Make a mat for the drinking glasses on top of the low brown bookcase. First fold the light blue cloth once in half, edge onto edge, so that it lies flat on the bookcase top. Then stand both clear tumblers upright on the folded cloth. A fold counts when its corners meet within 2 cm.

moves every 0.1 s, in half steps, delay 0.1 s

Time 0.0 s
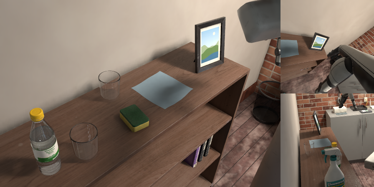C539 R608605447500600500503500600136t521485675i530648677m506649678r482650673l460647646e593572318

hold
Ri499500500m500498500
Ri497500500m500473498r500485502l500497502
Ri494500500m501437479r501441491l502469509
Ri493500499m502422446r502416458l509424494
Rm503444439r503428424l511413455
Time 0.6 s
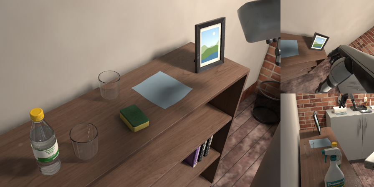C539 R608605447500600500503500600111t521484675i524647677m507585655r483590662l464610655e593572318

Rm502476456r501467433l506445432
Rm501495483r501494464l502484451
Rm500498491l501501481
Ri499501500m500500493r501500498l501501494
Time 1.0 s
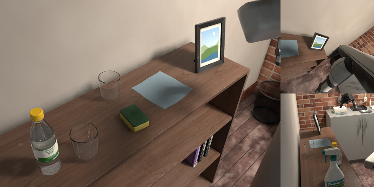C539 R608605447500600500503500600097t521484675i522643678m509562611r485557595l469555590e593572318

R493504504500498500500t500506501i499496500l501501495
R481512509500494500500t500511501i500490500l500501496
R461526516500488500500t500513501i500488500r500500499
R439540524500482500500t500513500i500489500
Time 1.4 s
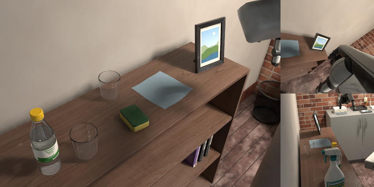C539 R603608449500600500498500600082t522495677i521633678m509562605r486557594l470555585e595571318

R426546530500480500500t500513500i500488500
R420550533501478502500t500513500i500488500
R420550533503476503500t500513500i500489500
R420550533501478504500t500512500i500488500
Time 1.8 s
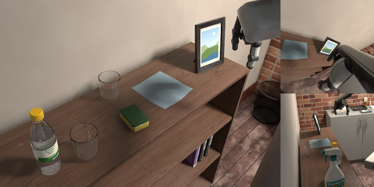C539 R587618456501600499481501598058t522511677i521619678m509562605r486557594l469556585e600570323

R420550533501478504500t500511500i500488500
R420550533503478503500t500510500i500488500
R419550531503478503500t500510500i500488500
R419550531503478503500t500509500i500495500
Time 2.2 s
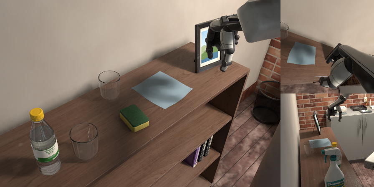C539 R571628463501600499467501594040t522522677i522606678m509562605r486557594l469556585e601568331

R420550533503476503500t500510500i500494500
R420550533503476503500t500501500i500496499
R420550533501478504500t500508499i501486498m500500497r500501497l501500497
R421548532501478504500t500503500i500498500m500500501r500501500l501500500
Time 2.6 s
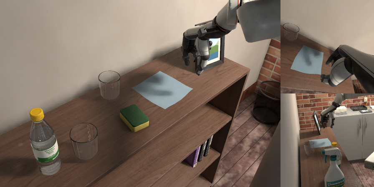C539 R551641471502600499449502586027t521531676i522597677m509562605r486557593l470556584e599566347

R421548532503478503500t500506499i500496499m501500500l501500500
R420550533504478505500t501514497i501490497m500500497r500500498l500501498
R420550533502478506500t500500501i499503500m500500501r500500501l500500501
R426546530501478504500l500500501
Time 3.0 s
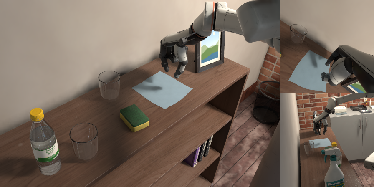C539 R533652479501600499435501576011t522543675i523589676m509562602r486557592l470556583e594567362

R437538526503482503500t499492502
R456524517503488503500
R475512508
hold
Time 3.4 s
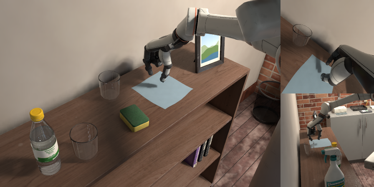C539 R523659483501600499428501569024t521535677i522598678m509562606r486557594l470556585e589570372

hold
hold
hold
hold
hold
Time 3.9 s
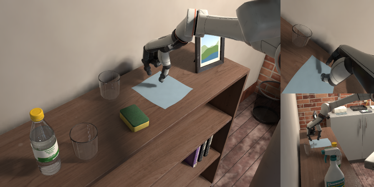C539 R523659483500600500428500569024t521535677i522598678m509562606r486557594l470556585e589570372

R504496499
hold
R503496497
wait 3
R500502500
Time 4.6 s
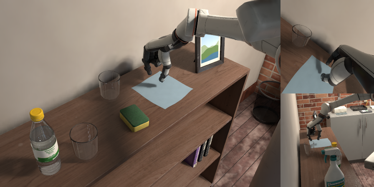C539 R523658483500600500428500569024t521535677i522598678m509562606r486557594l470556585e589570371

R498506501501498502500
R497508503
R498506501
R500506500
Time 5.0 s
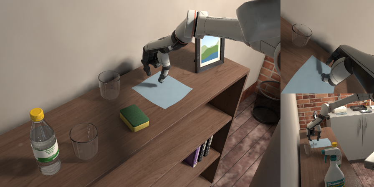C539 R522660484500600500427500569024t521535677i522598678m509562606r486557594l470556585e589570373

R502504499
R502504499
R503504497
R503506497
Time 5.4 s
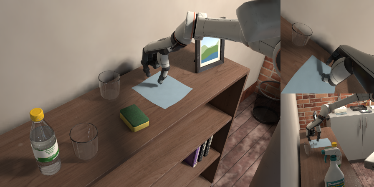C539 R522662484500600500427499569024t521535677i522598678m509562606r486557594l470556585e588570373

R503506497
R502504499
R502504499
R502504499
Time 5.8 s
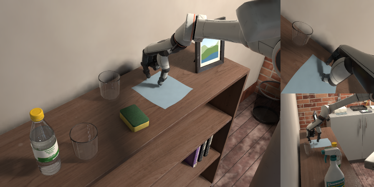C539 R522663484500600500427499569024t521535677i522598678m509562606r486557594l470556585e588570373

R503506497
R503504497
R502504499
R502504499
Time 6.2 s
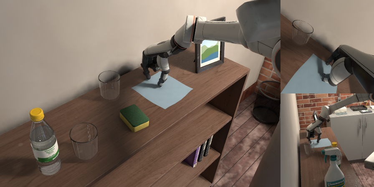C539 R522665484500600501427499569024t521535677i522598678m509562606r486557594l470556585e588571374

R502506499
R502498499
hold
hold
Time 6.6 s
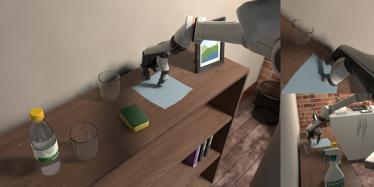C539 R522665484500600500427500569024t521535677i522598678m509562606r486557594l470556585e588571374

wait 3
R503498497
R503500497
R503504497
R502506499
hold
hold
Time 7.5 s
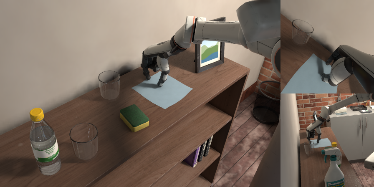C539 R522665484500600500427500569024t521535677i522598678m509562606r486557594l470556585e588571374

R503506497500500500500
hold
R502506499
R502506499500500500500t500499500
Ri500500501
